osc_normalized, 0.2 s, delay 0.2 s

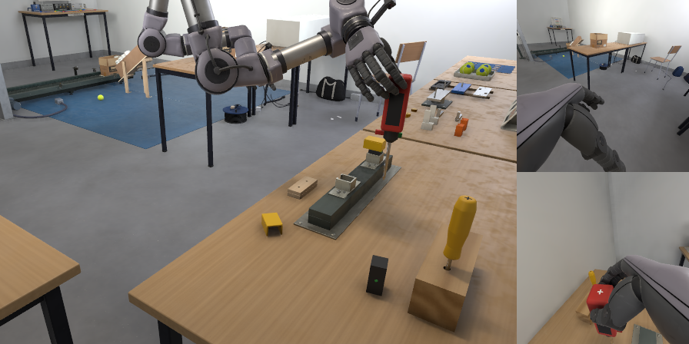R 444 -522 303, 53 -48 -70, -60 -79 9, 36, tips 15 21 124, 23 71 126, 5 72 125, -13 72 121, -36 84 110. L 361 326 103, 60 13 -79, 25 -97 3, 96, tips 15 12 123, 26 -105 124, 5 -106 125, -16 -106 122, -40 -102 103. Base. Camera 39 -1236 475, 17 89 -43, 98 -18 2

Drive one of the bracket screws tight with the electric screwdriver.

[-0.052, 0.225, -0.104, -0.002, 0.003, 0.062, 0.56, 0.000, 0.000, 0.000, 0.000, 0.000, 0.000, 0.000, 0.000, 0.000, 0.000, 0.000, 0.000, 0.000, 0.000, 0.000, 0.000, 0.000, 0.000, 0.000, 0.000, 0.000, -1.00, 0.000, 0.000, 0.000, 0.000, 0.000, 0.000, 0.000, 0.000, 0.000, 0.000, 0.000, 0.000, 0.000, 0.000, 0.000, 0.000, 0.000, 0.000]
